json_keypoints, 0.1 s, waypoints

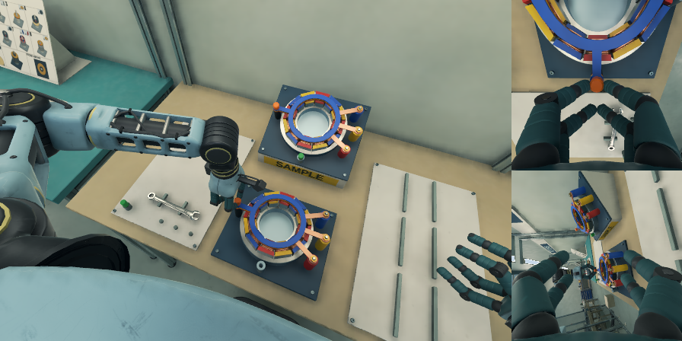R 364 -288 1065, 53 80 -26, -14 -22 -97, 69, tips 19 -43 131, 19 43 131, -19 42 131, -19 -42 131. L 354 192 981, 0 0 -100, -100 1 0, 13, tips 19 15 130, 19 -15 131, -19 -8 129, -19 8 128. Base. Camera 118 26 1529, 51 21 -83, 38 -93 0
{"right": {"points": [300.3, -384.2, 1096.5, 370.9, -278.1, 1108.1, 358.1, -297.5, 1022.0], "thumb": [18.6, -42.9, 130.7], "index": [18.6, 42.5, 130.9], "middle": [-18.6, 42.5, 131.1], "ring": [-18.6, -42.4, 130.9]}, "left": {"points": [354.0, 191.1, 1101.0, 337.1, 191.8, 981.0, 370.5, 191.6, 980.9], "thumb": [18.5, 14.7, 130.2], "index": [18.6, -14.8, 130.9], "middle": [-18.6, -7.5, 128.5], "ring": [-18.6, 8.1, 128.5]}, "base": [0.0, 0.0, 0.000]}

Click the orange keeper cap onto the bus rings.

{"right": {"points": [300.4, -383.7, 1096.7, 371.1, -277.5, 1108.3, 358.1, -297.1, 1022.0], "thumb": [18.6, -42.6, 130.7], "ring": [-18.6, -42.8, 130.9]}, "left": {"points": [353.8, 190.9, 1098.3, 343.6, 191.9, 978.3, 364.2, 191.7, 978.3], "thumb": [18.5, 11.3, 128.9], "index": [18.6, -6.8, 128.6], "middle": [-18.6, -7.2, 128.5], "ring": [-18.6, 8.7, 128.5]}, "base": [0.0, -0.5, 0.000]}
